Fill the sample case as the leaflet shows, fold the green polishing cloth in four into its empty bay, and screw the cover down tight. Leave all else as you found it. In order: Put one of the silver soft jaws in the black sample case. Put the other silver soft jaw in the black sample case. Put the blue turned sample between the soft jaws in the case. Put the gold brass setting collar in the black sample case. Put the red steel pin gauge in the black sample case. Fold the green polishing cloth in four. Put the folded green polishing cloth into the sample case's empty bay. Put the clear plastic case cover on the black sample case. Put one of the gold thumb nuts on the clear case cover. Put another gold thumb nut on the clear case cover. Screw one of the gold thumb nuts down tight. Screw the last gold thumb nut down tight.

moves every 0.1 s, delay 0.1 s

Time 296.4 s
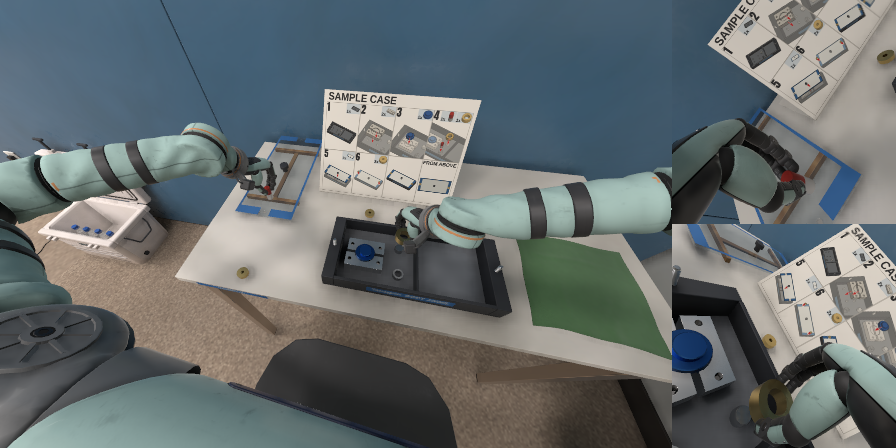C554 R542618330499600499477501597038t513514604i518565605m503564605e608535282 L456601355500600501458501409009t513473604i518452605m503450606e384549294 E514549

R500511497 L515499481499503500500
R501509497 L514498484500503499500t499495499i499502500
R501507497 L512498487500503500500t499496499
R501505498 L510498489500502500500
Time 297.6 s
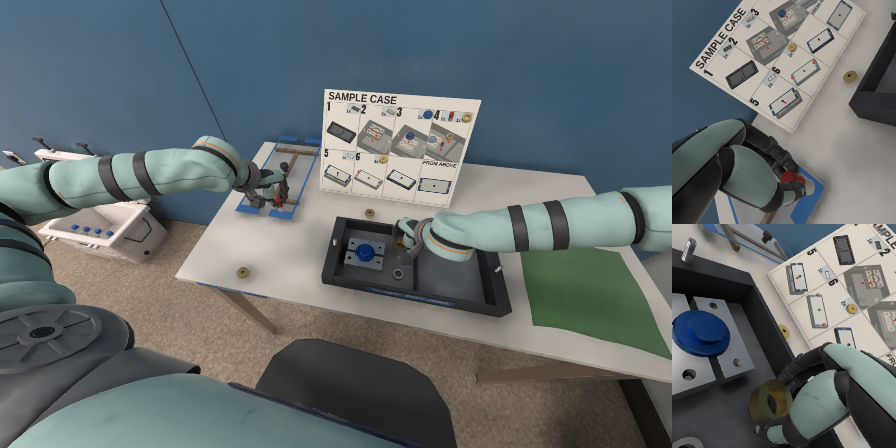C554 R542626329499600499477501597038t513514604i518565605m503564605e607542283 L464602345500600501453501412009t513473604i518452605m503450606e385551295 E514549

R500502500
hold
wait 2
R500499499
R500501499
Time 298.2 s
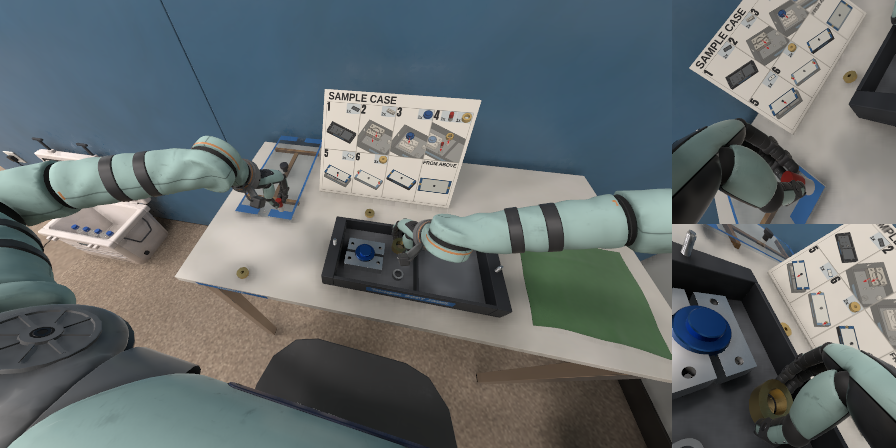C554 R542628330499600499477501597038t513514604i518565605m503564605e607543283 L464602345500600501453501412009t513473604i518452605m503450606e385551295 E514549

R500502499t499507499i500495499
R500502498
R500502498
R500502499
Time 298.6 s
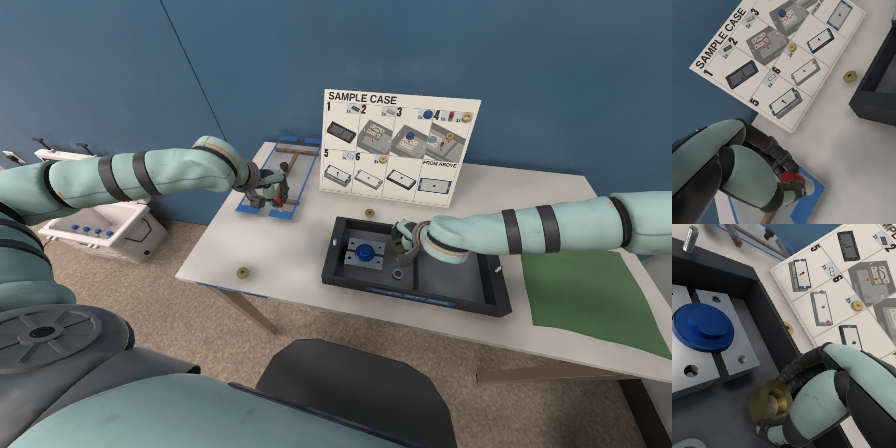C554 R542629330499600499477501597038t512513604i518564605m503564605e606545283 L464602345500600501453501412009t513473604i518452605m503450606e385551295 E514549

R500502500
R500502500
Rt501508499i499495499
hold
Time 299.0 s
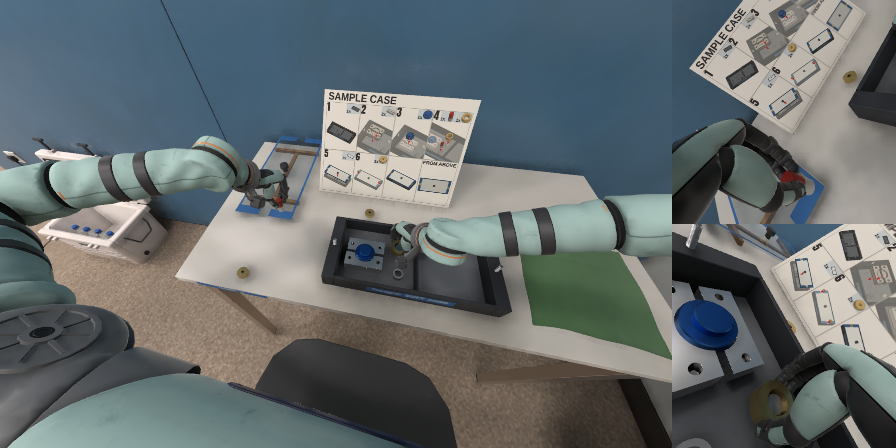C553 R542631330499600500476500597038t512513604i518564605m504563605e606546284 L464602346500600501453501412009t513473604i518452605m503450606e385551295 E514549

R501500500
hold
Rt501506500i500497500
Rt500502500i500499500m500499500
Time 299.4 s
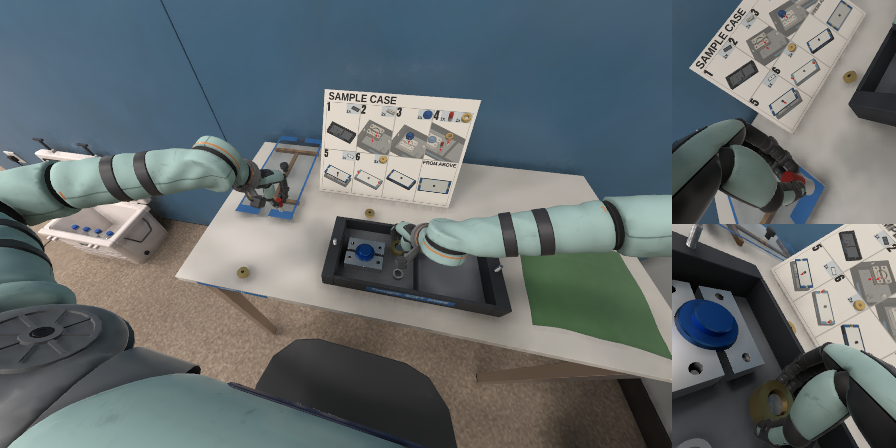C553 R542631330499600500476500597038t512513604i517564605m504563605e606546284 L464602346500600501453501412009t513473604i518452605m503450606e385551295 E514549

Rt500499500i500501500m500501500
Rt500499500i500501500m500502500
Rt500499500i500502500m500503500
Rt500498500i500503500m500504500
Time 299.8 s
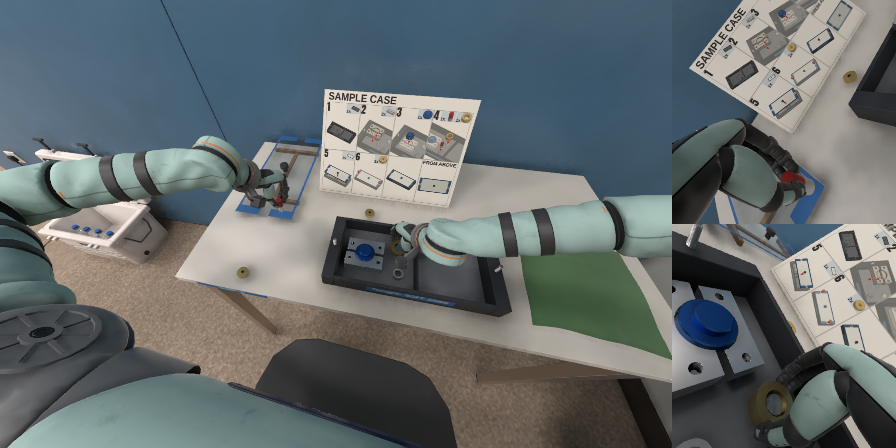C553 R542631330499600500476500597040t511511604i517565605m504563606e606546284 L464602346500600501453501412009t513473604i518452605m503450606e385551295 E514549

R501500500t500496500i500504500m500506500
Rt500497500m500507500
Rm500507499
Rm500507499
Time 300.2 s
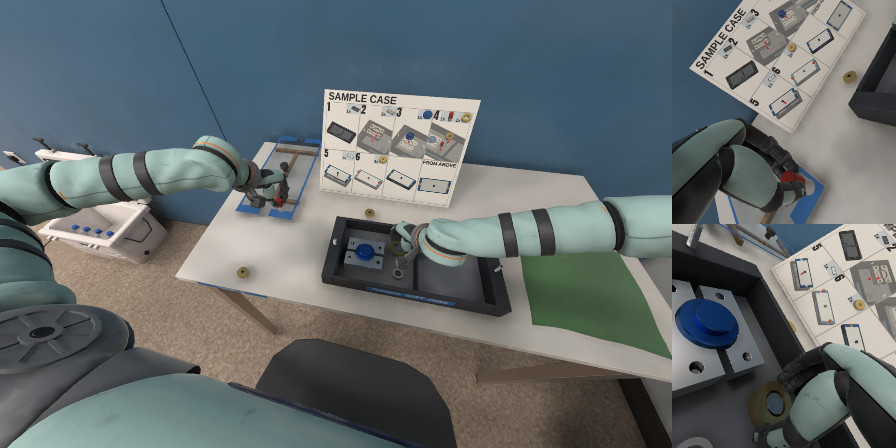C553 R542631330499600500476500597046t511508604i518568605m504565606e606546284 L464602346500600501453501412009t513473604i518452605m503450606e385551296 E514549

Rm499508499
Rm499508500
Rm499509500
hold
Rm499509500
Rm499510500
hold
R501498502 L502499500
R501490502499501500500m499510500 L509499497500501500500
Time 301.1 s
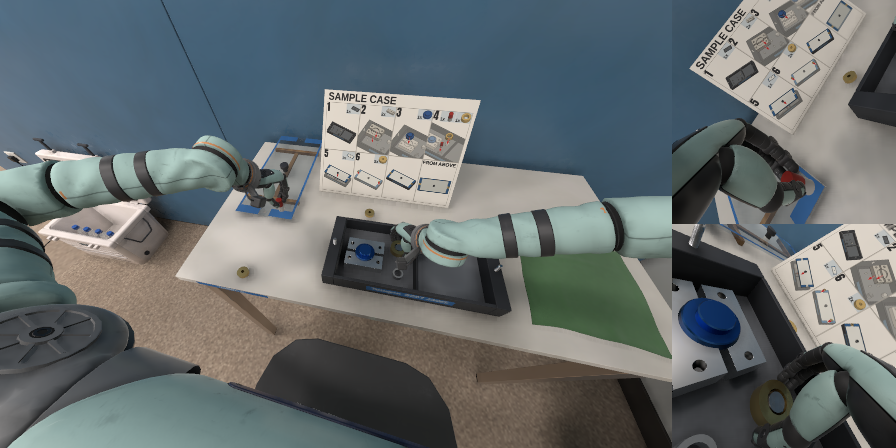C553 R542631330499600500476500597048t511508604i518569605m504568605e606547284 L464602346500600501453501412009t513473604i518452605m503450606e385551296 E514549

R502481503 L516499493500502500500
R502475503499501500500 L522499489500503500500
R502471502499502500500 L526499487500503500500
R503468501499502500500m500502500 L529500485500503500500
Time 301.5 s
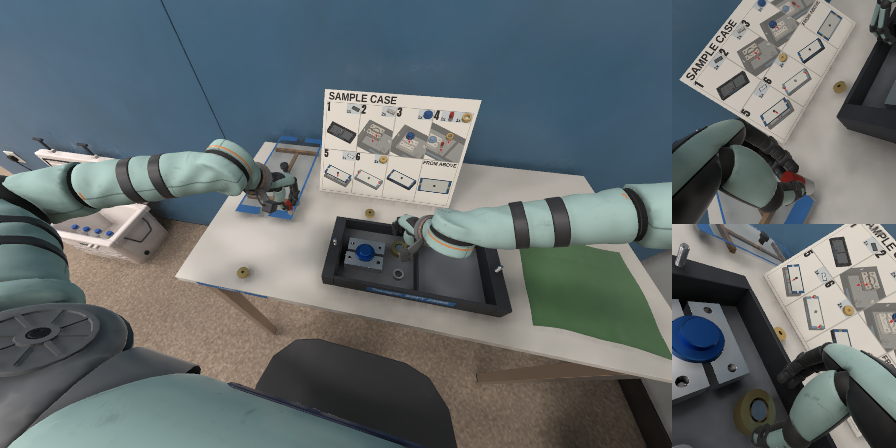C554 R542623330499600499478501598052t511508604i518569605m503575606e607541283 L472602342500600501450501414009t513473604i518452605m503450606e388554299 E514549

R504467499499502500500t501501500i500501500m501498500e501472495 L531500483500504500500
R512471497499503500500m501496500 L531499482500504500500
R522477495499504500500t501501500m500495500 L531499483500503500500
R529484494500505500500m500495500 L532498483500504500500t500494498m501505497
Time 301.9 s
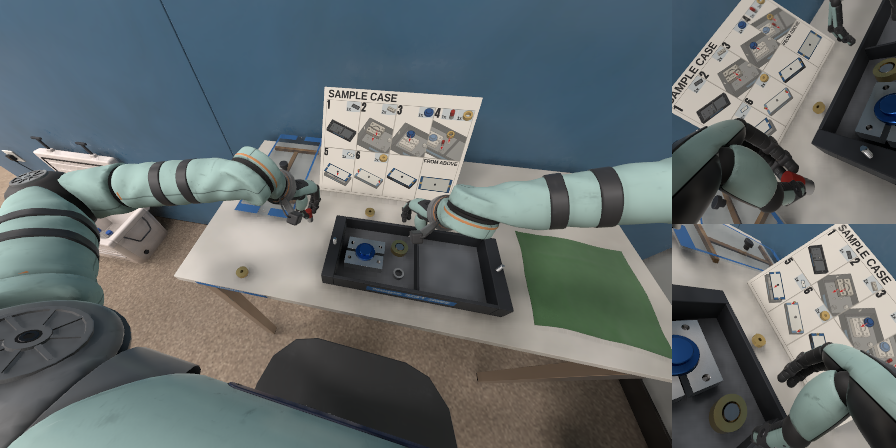C554 R546609330499600498482502598051t512508604i518570605m504574605e609529279 L485602335500600501445501416009t513473604i518452605m503450606e397559306 E514549

R532491494500505500500t501504500i500497500m500499500 L532498484500504500500t499496499i500501500m500504498
R532494494500505500500t500501500i500499500m500498500 L532498485500504500500t499495499
R532495494500506499500 L532498485499504500500m500504498
R531495494500506499500t500499500i500501500 L530498483499503500500t500494498i500502499
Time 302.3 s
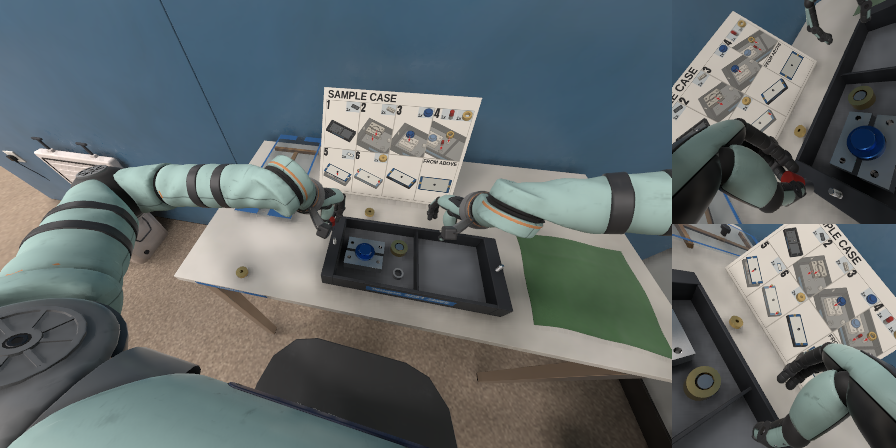C554 R560606328498600498490502599047t513510604i518568605m504571606e617525270 L499602329500600500440500420009t513473604i518452605m503451605e409563314 E514549

R531496494500505500500m500499500 L529497482500503500500
R531496494500505500500 L530497483500504500500t500493498
R532495494500505500500t500501500i500499500 L531498485500504499500
R532494494500505499500i500499500m500499500 L531498484500503499500
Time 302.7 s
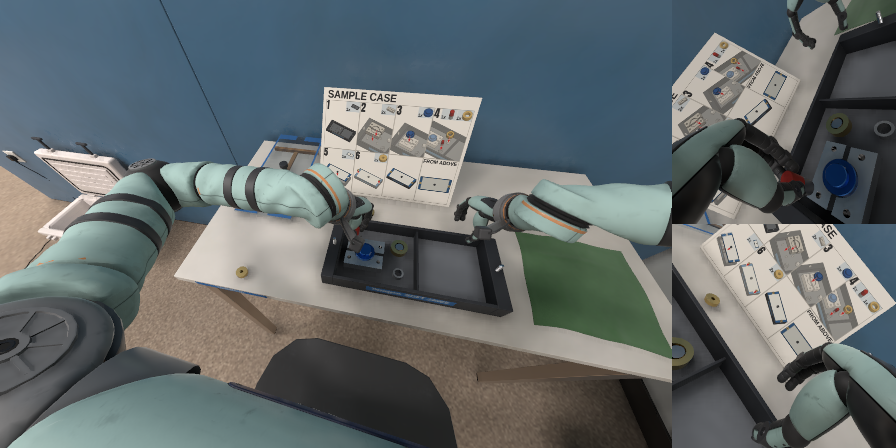C554 R574604326498600498498501600047t512510604i518569605m504570606e623524259 L513601322500600500436499423009t513473604i518452605m503450605e423565320 E514549

R531494495499505499500 L530498483500504500500
R531495496500505500500 L527502483500504500500
R530496497500505500500m500499500e506497483 L525505484500503499500
R527496498500505499500e504496487 L522511487
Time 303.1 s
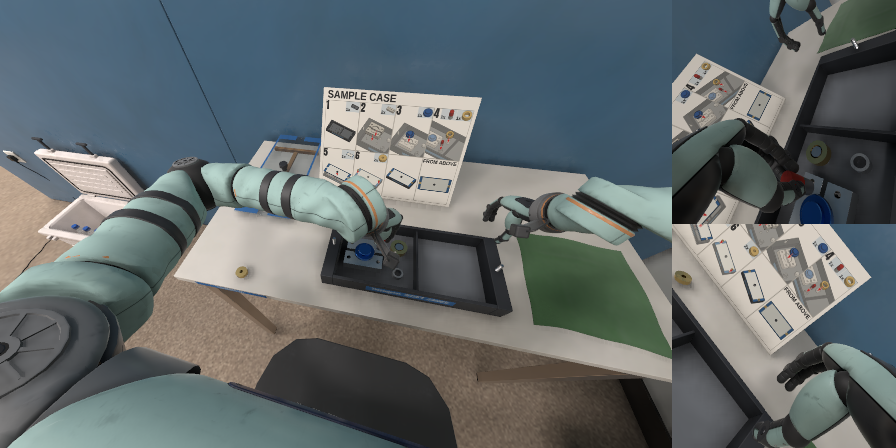C554 R589603324498600498506502600046t513510604i518568605m504569606e628523249 L526602315499600500432499427009t513473604i518452605m503450605e438567323 E514549

R524494498500505499500t500501500i500499500 L517517490
R522494497500504500500 L512520491
R521494497500504500500 L508520493500501500500
R518495497500503499500 L506518495t500495499
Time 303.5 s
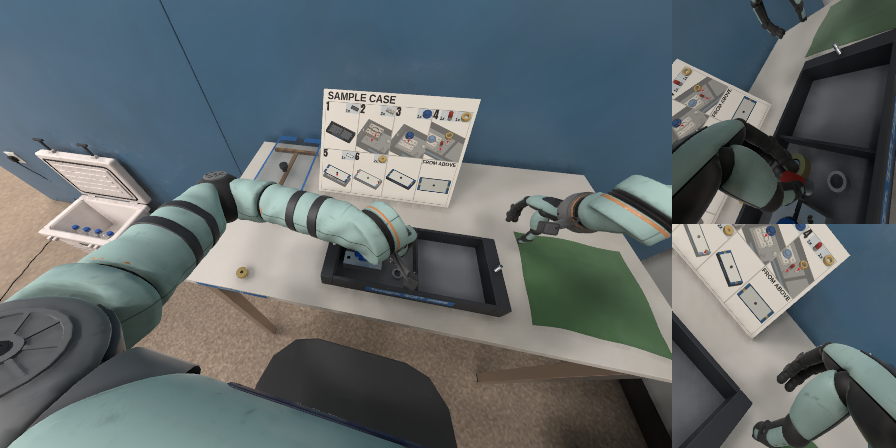C554 R600602323498600498513502599044t513511604i517567605m504568606e630523243 L534611311500600500431499427009t513473604i518452605m503450605e447573322 E514549

R515495497500502499500 L505516495t500496499i499501500
R513496498500502500500 L504512496
R510497498500502500500 L503509497
R505497498 L501504498
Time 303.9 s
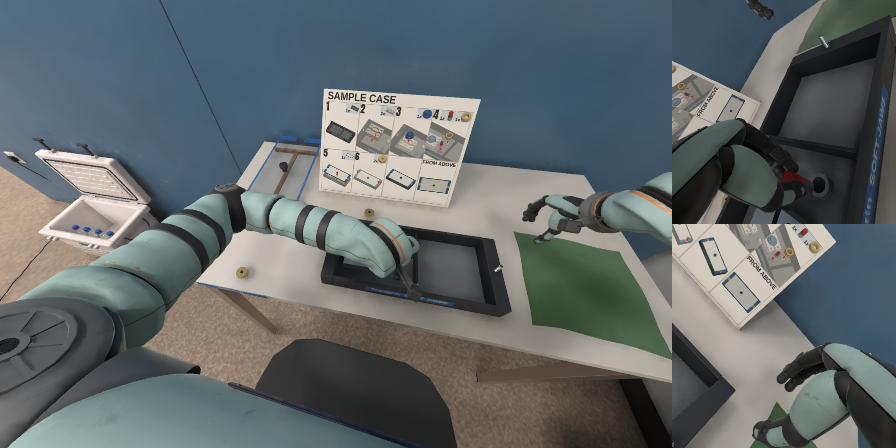C554 R607601323498600498516502599044t513511604i517567605m504568606e631523239 L536618310499600500431499428009t513473604i517452605m503450605e449578319 E514549

hold
hold
hold
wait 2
R497498500 L498499500
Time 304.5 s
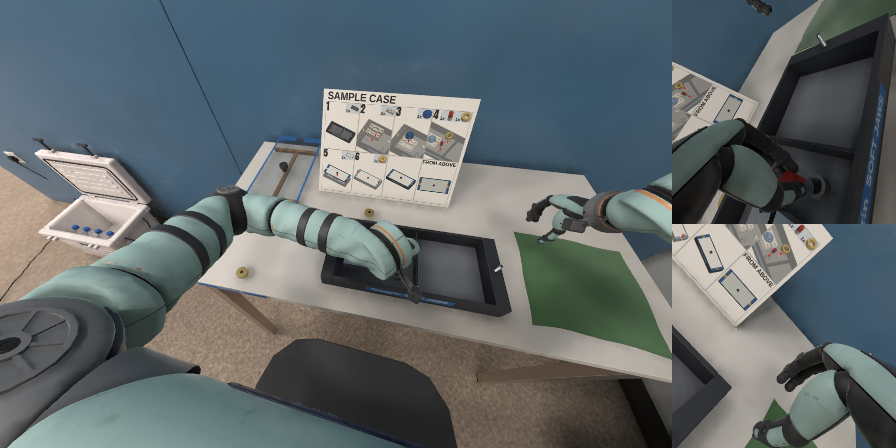C554 R608600322498600498517502599044t513511604i517567605m504568606e631523238 L537619310500600500431499428009t513473604i517452605m503450605e450579319 E514549

hold
L498499499
hold
hold
L500500498
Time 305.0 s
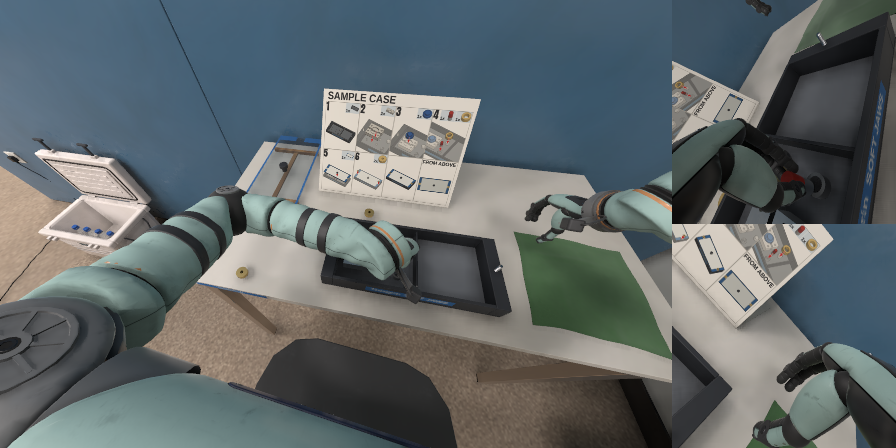C554 R608600323498600498517502599044t513511604i517567605m504568606e631523238 L536619310500600500431499428009t513473604i517452605m503450605e449579319 E514549

L502501498500500499500
L502502498
L501503498501500499500
hold
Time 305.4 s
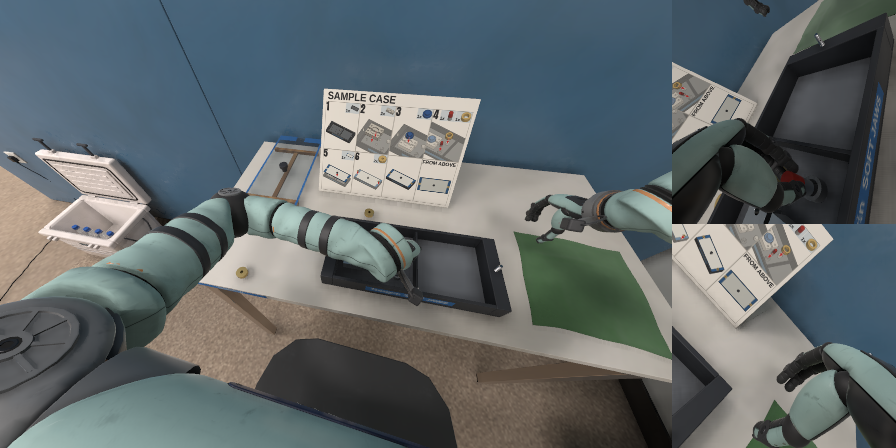C554 R608600323498600498517502599044t513511604i517567605m504568606e631523238 L537621309500600500431500428009t513473604i517452605m503450605e450580318 E514549

L499499499500500499500t499496499
hold
hold
L499499500
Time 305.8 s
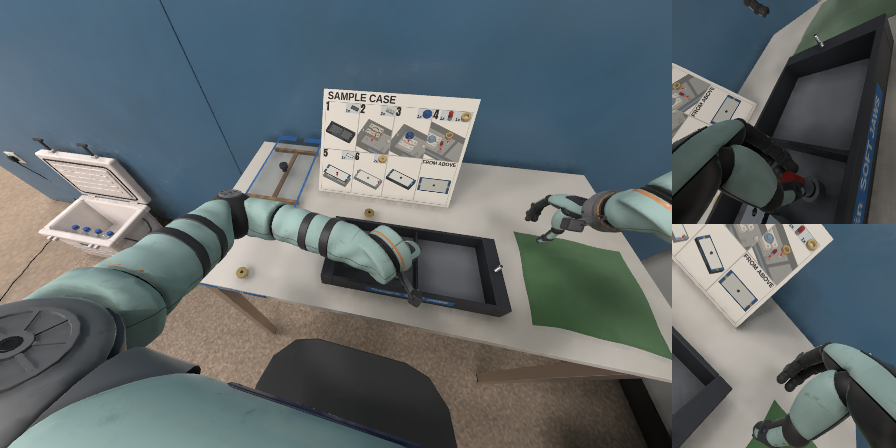C554 R608600323498600498517502599044t513511604i517567605m504568606e631523238 L538621309501600500431501428009t513473604i517452605m503450605e450581318 E514549

L499500500
L499500500
L499501499
L499502499
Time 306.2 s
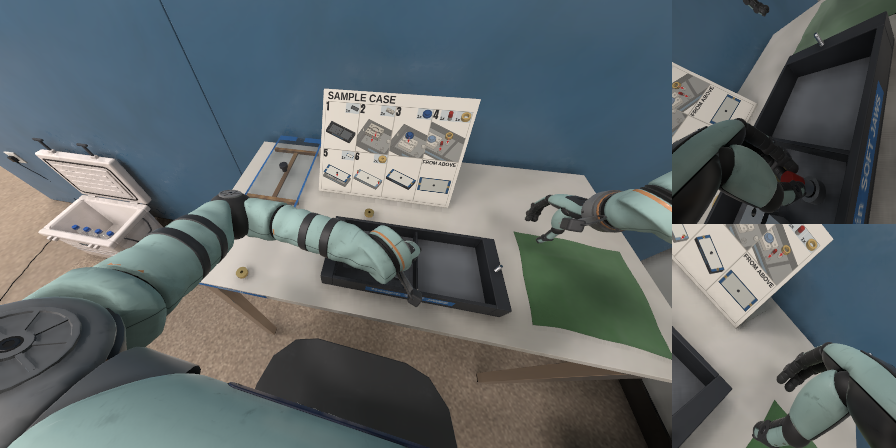C554 R608600323498600498517502599044t513511604i517567605m504568606e631523238 L538622309501600500431501428009t513473604i517452605m503450605e450581318 E514549

L499503499
L499503499
L499503500
L499503500
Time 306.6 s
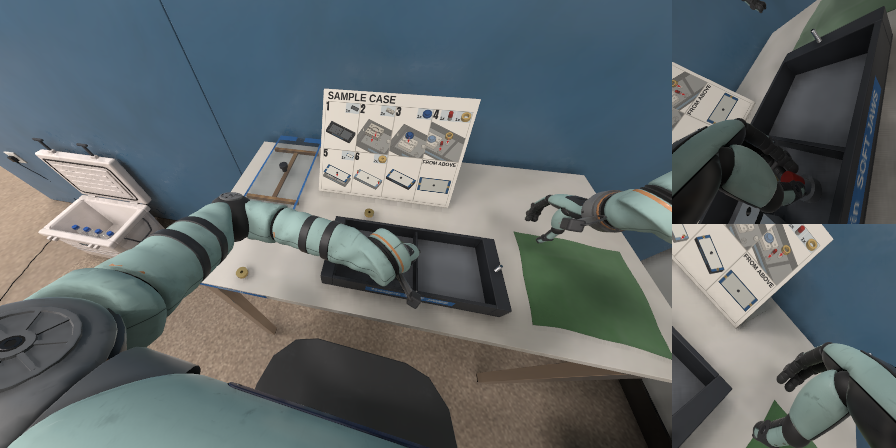C554 R608600323498600498517502599044t513511604i517567605m504568606e631523238 L538624309501600500431501428009t513473604i517452605m503450605e450582317 E514549

L499502500
hold
hold
L499499499t499497499m500502499
Lt500499500i500501500m500501500
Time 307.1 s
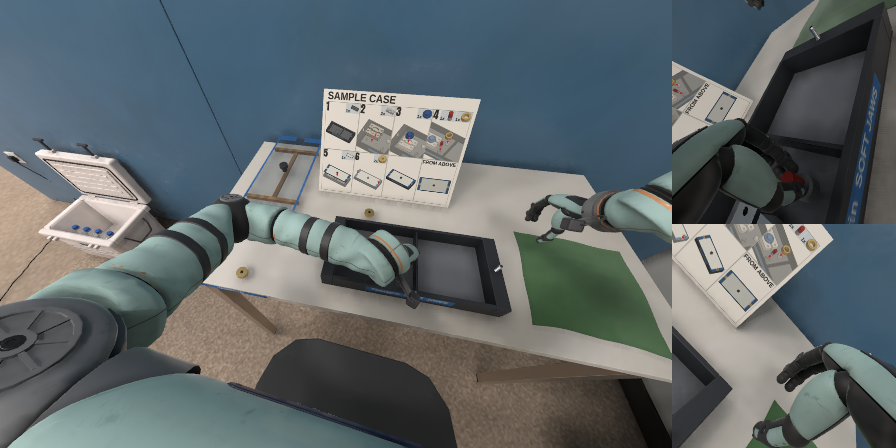C554 R608600323498600498517502599044t513511604i517567605m504568606e631523238 L538625310501600500431501428009t513473604i517452605m503451605e450583317 E514549

Lt500501500i500499500m500499500
L499499500t500501500i500498500
Lt500502500i500497500m500498500
Lt500502500i500497500m500497500
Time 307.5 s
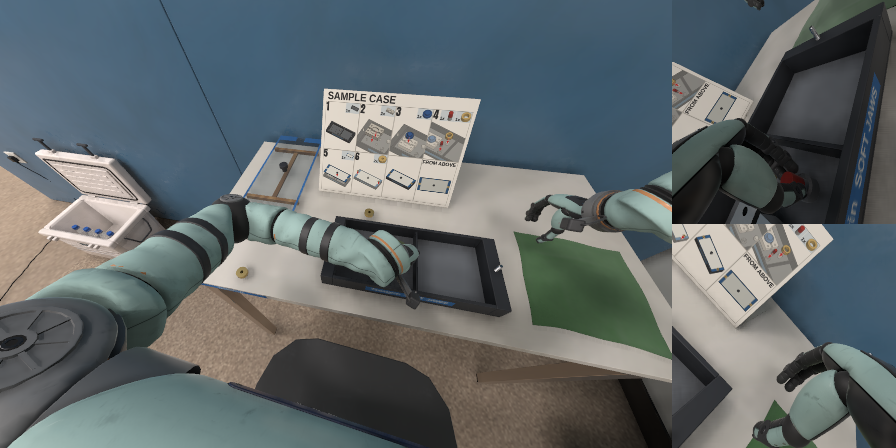C554 R608600323498600498517502599044t513511604i517567605m504568606e631523238 L538625310501600500431501428012t513475604i517452605m503450605e450583317 E514549

Lt500506500i500492500m500493500
Lt500507500i500491500m500492500
Lt500505500
Lt500501500
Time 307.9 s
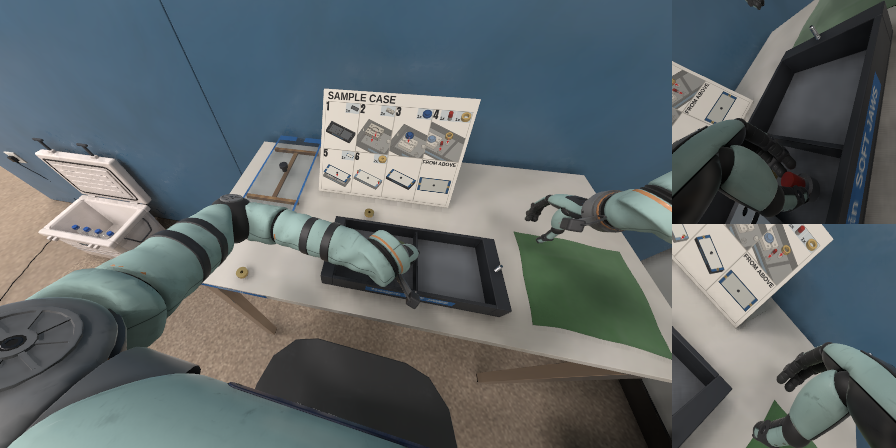C554 R608600323498600498517502599044t513511604i517567605m504568606e631523238 L538625310501600500431501428023t512480605i517444605m503444605e450583317 E514549

hold
hold
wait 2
L499489499t500501500i500499500m500499500
L500479498t500502500i500497500m500498500
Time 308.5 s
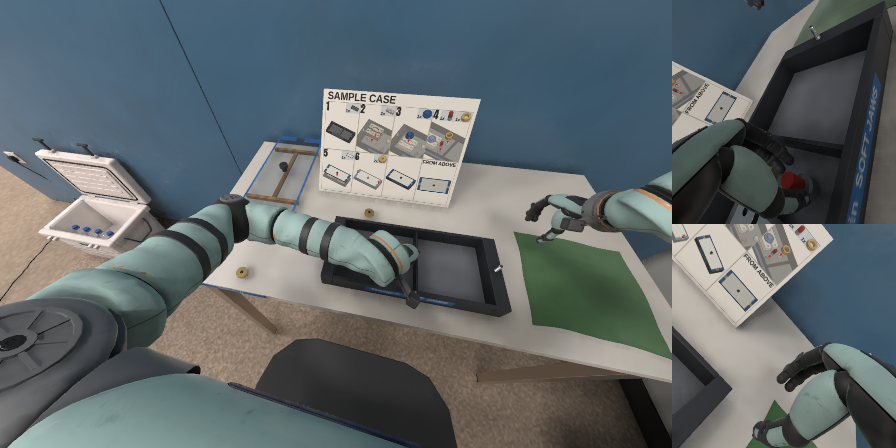C554 R608600323498600498517502599044t513511604i517567605m504568606e631523238 L538624310501600500431501428028t512481605i517441605m503440605e450583317 E514549

L500473498500501501500
L498469498500502501500t500502500m500498500
L493466501500503501500t500502500i500498500m500498500
L487466504500505501500t500503500m500498500
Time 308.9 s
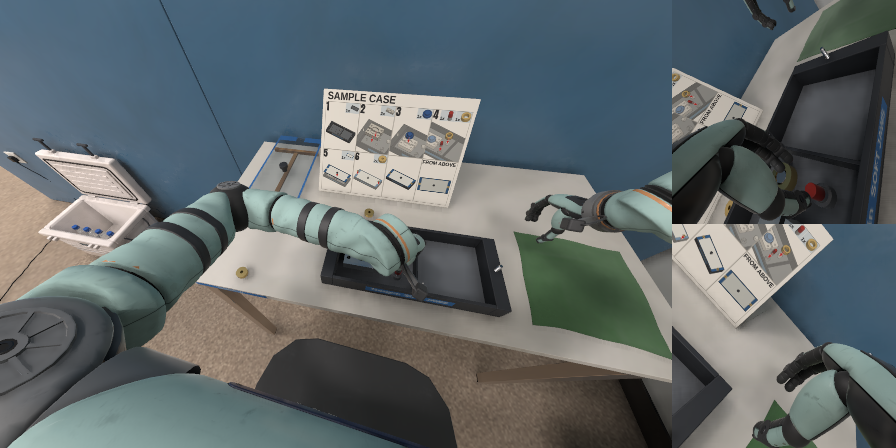C554 R608600323498600498517502599044t513511604i517567605m504568606e631523238 L537612309501600500429500429032t512483604i517438605m503438605e451577320 E514549

L477474509500510500500i500498500m500498500
L468482514500514500500i500498500m501498500
L465487516500514500500t500502500m501498500
L467489515500513500500t501502500i500498500m500498500
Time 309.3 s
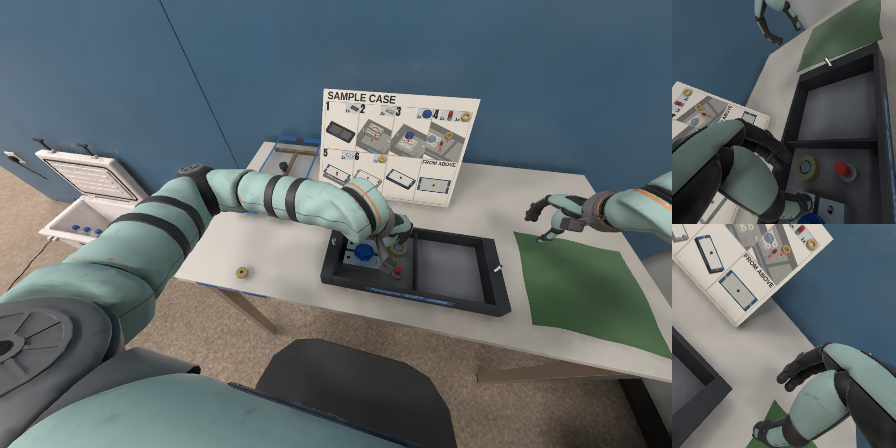C554 R607600323498600498517502599044t513511604i517567605m504568606e631523238 L527602314500600500419500442037t512485604i517436605m503436605e439570323 E514549

L471490513500512500500
L474490512500511501500t500502500i500498500m500498500
L476491510500510501500
R499499499 L477493509500509500500
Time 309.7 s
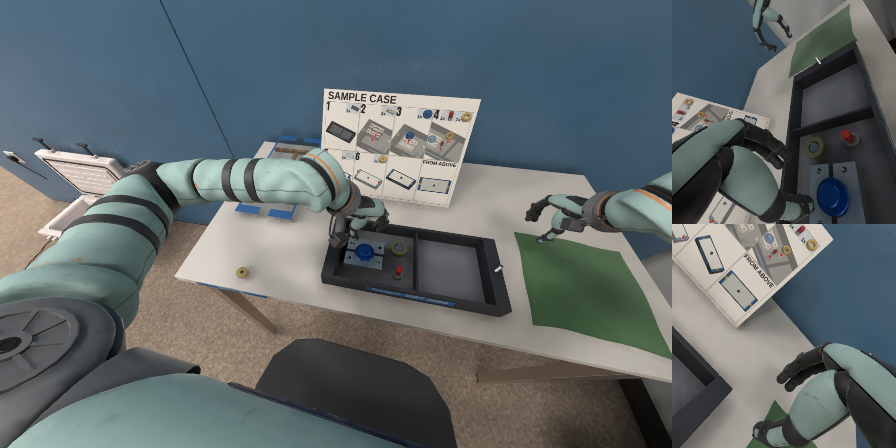C554 R608600323498600498517502599044t513511604i517567605m504568606e631523238 L514598320500600501409500458041t513487604i517434605m503434605e422566320 E514549

L480494508499508500500t500501500
L483495507499506500500t500501500i500499500m500499500
L486496506500505500500
L489496505500504500500
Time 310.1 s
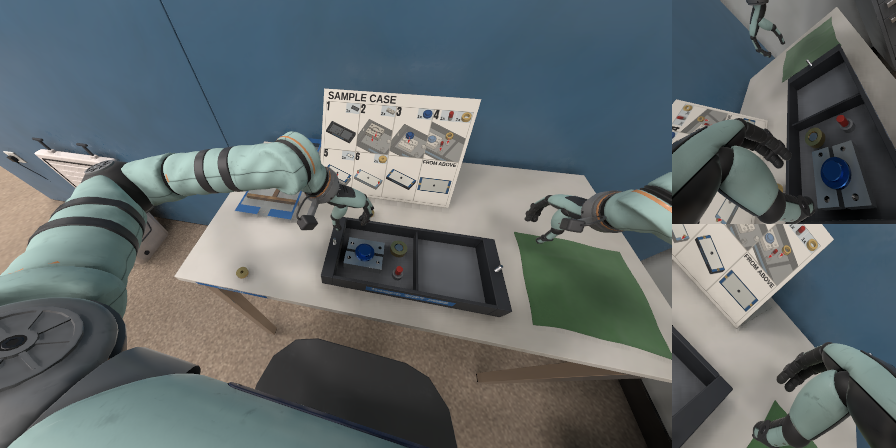C554 R608600323498600498517502599044t513511604i517567605m504568606e631523238 L506596324500600500405500468043t513488605i517433605m504433605e412563317 E514549

L494497502500502500500
L498498500
hold
hold
hold
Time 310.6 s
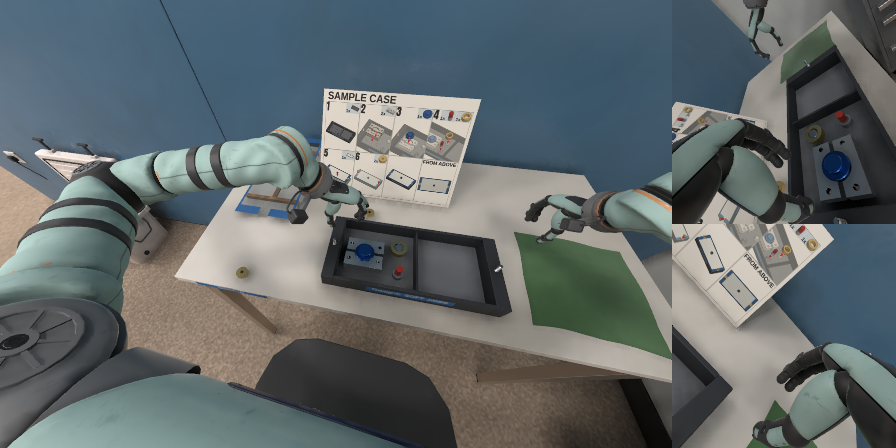C554 R608600323498600498517502599044t513511604i517567605m504568606e631523238 L504595325500600500404501471044t512489605i517433605m504432605e409562315 E514549

hold
L499499498
L499500498
hold
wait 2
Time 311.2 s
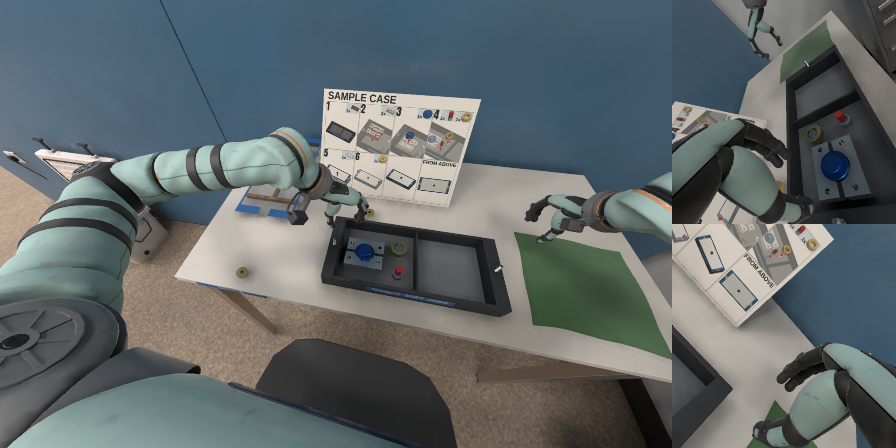C554 R608600323498600498517502599044t513511604i517567605m504568606e631523238 L504596325500600500404500471044t512489605i517433605m504432605e409562315 E514549

B500498500
B500491500
B500481500
B499471499
